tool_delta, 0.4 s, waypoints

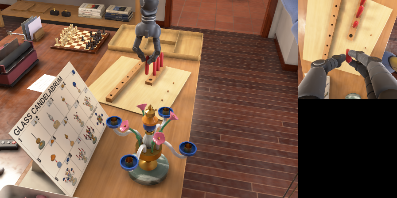R 11 679 1233, -1 100 0, 99 1 -14, 5, tips 0 -15 177, 15 12 178, -15 14 178. Base. Camera 861, 2 59 80, 100 -3 0

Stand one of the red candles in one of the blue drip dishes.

R362477447499499499495t500504499i500497499m500495499 B500500500
